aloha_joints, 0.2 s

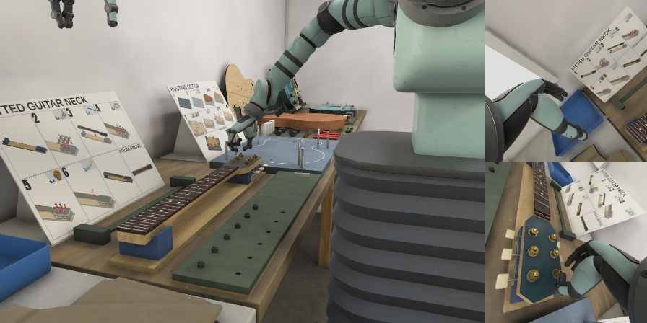R joints 77 67 -123 77 -2 26 74, 487 -365 62, 0 1 -100, 67 74 0, 7, tips 15 25 90, 15 53 91, 6 37 63. L joints 77 76 -54 110 101 -94 82, 501 254 389, 0 0 -100, -100 0 0, 70, tips 12 2 105, 18 -80 105, 3 -81 105. Torso joints 386. Base. Camera 77 774 329, 32 -92 -24, -94 -33 0
[1.350, 1.318, -0.947, 1.922, 1.766, -1.644, 1.428, 0.87, 0.012, 0.002, 0.105, 0.018, -0.080, 0.105, 0.003, -0.081, 0.105, 1.336, 1.169, -2.142, 1.337, -0.026, 0.447, 1.296, 0.09, 0.015, 0.025, 0.090, 0.015, 0.053, 0.091, 0.006, 0.037, 0.063, 0.386, 0.000, 0.000, 0.000]

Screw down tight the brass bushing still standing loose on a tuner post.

[1.350, 1.318, -0.947, 1.922, 1.766, -1.644, 1.429, 0.87, 0.012, 0.002, 0.105, 0.017, -0.080, 0.105, 0.003, -0.081, 0.105, 1.313, 1.156, -2.127, 1.316, -0.022, 0.449, 1.283, 0.07, 0.015, 0.026, 0.090, 0.015, 0.053, 0.091, 0.006, 0.037, 0.062, 0.386, 0.000, 0.000, 0.000]
